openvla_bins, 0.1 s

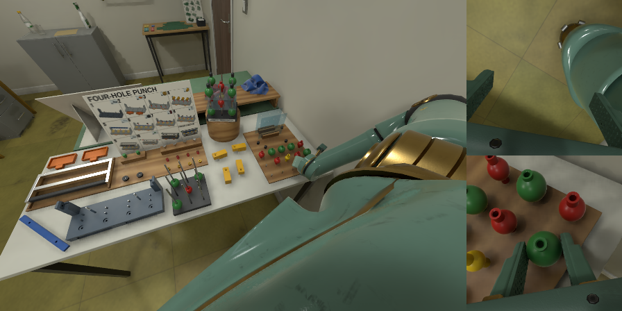R 331 41 743, 30 0 95, 89 35 -28, 38. L -293 611 366, 0 63 78, 79 -48 39, 110. Base. Head -38 51. Camera 1419, 0 -63 -78

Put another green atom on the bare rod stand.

128 121 118 128 128 128 63 128 128 128 128 128 128 255 128 128 128 128 128
